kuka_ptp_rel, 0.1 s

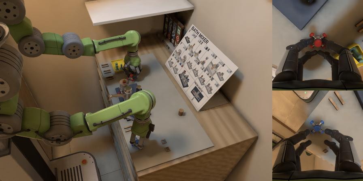R joints 3 -18 53 70 131 133 83, 460 -218 69, 0 0 -100, 71 71 0, 38, tips 18 -27 147, 18 27 147, -18 27 147, -18 -27 147. L joints 4 9 49 33 35 -109 -14, 570 235 35, 0 0 -100, -71 70 0, 21, tips 18 19 146, 18 -18 146, -18 -7 143, -18 8 143. Torso joints 847. Base. Camera 280 -682 896, 22 66 -72, 95 -32 0

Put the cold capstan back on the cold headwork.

R: PTP_REL {A1 0.02, A2 0.24, A3 -0.44, A4 -0.06, A5 0.31, A6 -0.46, A7 0.29}
R: GRIP(38.0)
L: GRIP(5.2)
